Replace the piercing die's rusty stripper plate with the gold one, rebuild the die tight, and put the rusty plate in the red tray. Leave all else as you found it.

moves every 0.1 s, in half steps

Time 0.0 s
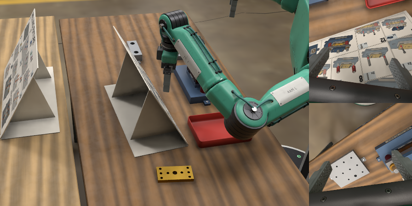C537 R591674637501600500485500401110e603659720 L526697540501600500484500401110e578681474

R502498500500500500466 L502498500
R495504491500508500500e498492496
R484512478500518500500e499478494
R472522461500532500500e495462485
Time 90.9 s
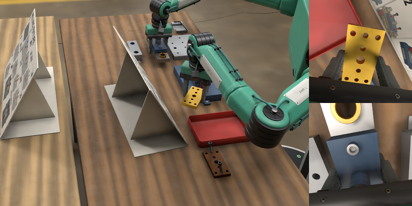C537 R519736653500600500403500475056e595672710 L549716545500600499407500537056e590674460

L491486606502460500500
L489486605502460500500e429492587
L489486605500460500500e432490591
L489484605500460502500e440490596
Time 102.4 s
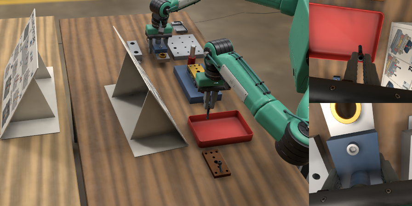C537 R519736653500600500403500475056e594672710 L560711526500600500403500476011e608676446

L494484600502440500500
L494484600502442500500
L494484600502442500500
L494484600500442500500
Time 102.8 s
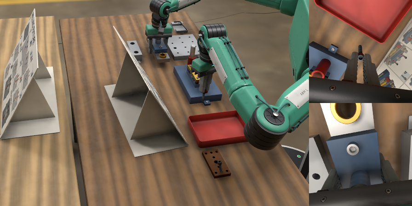C537 R519736653500600500403500475056e594672710 L558708547500600500421500438011e590676460

Re494498495 L493484602500442500500e432440575
L494484600502440500500e440436576
L496482598502440502500e443462581
L498488600502442500500e442488590
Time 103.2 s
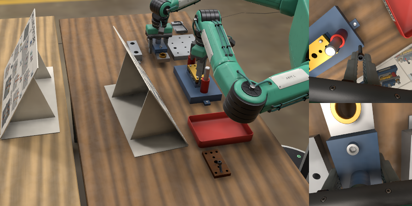C537 R519736653500600500403500475056e595672710 L556706568500600499454500411011e576667477

L500490600502442500500e448486591
L504492599502442502500e454486594
L508494599502442502500e460488594
L508496599502442500500e466486593
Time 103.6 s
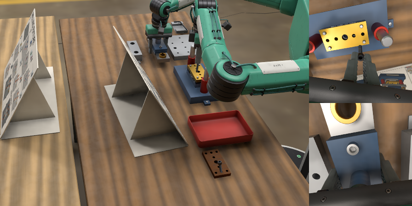C537 R519736653500600500403500475056e595672710 L556705589500600500494500400011e566664496

L508496593502444500500
L509494583502450502500
L509496563502462502500
L507498545502474500500
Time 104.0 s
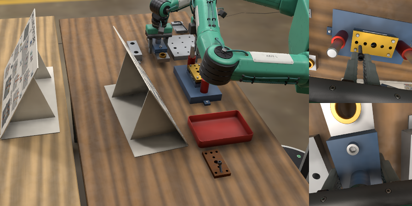C537 R519736653500600500403500475056e595672710 L556705605500600500526500403011e562661512

L504498523502486500500
hold
hold
L504496496500500500500
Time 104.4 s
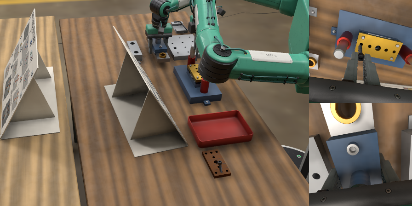C537 R519736653500600500403500475056e595672710 L556705607500600500530500405011e561661515

L504498496
L503510494
L501520492
L501524492
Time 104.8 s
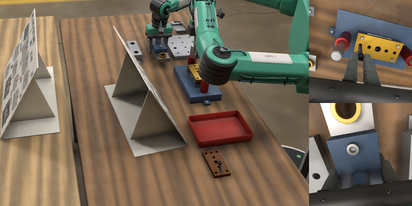C537 R519736653500600500403500475056e595672710 L556708607500600500530500405011e561662515

L503520494
L504516496
L504514498
L502508498
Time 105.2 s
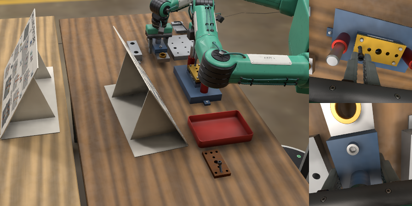C537 R519736653500600500403500475056e595672710 L556712606500600500530500405011e561665514

hold
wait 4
L504496496
hold
hold
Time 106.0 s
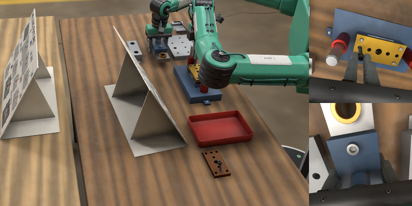C537 R519736653500600500403500475056e595672710 L556712606500600500530500405011e561665514

L504498496
hold
L504500496
L504514496
L504532498
L504538498
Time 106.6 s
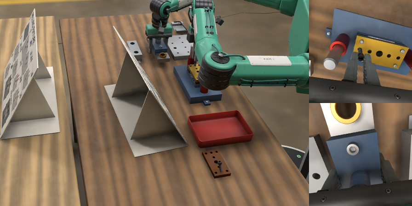C537 R519736653500600500403500475056e595672710 L556715606500600501530501405011e561667513

L506534499498508500500
L506520499498546500500e499508506
L506508497498588500500e498506502
L507500493498612500500e500506500
